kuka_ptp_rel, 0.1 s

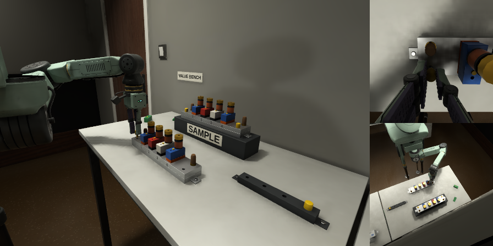R joints -82 101 71 131 69 96 128, 553 80 922, 0 0 -100, -1 -100 0, 13. Torso joints 616. Base. Camera 249 -551 1175, 63 71 -32, 75 -66 1

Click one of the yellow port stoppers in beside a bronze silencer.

PTP_REL {A1 0.06, A2 -0.29, A3 0.64, A4 0.18, A5 0.63, A6 -0.31, A7 -0.04}
GRIP(6.6)
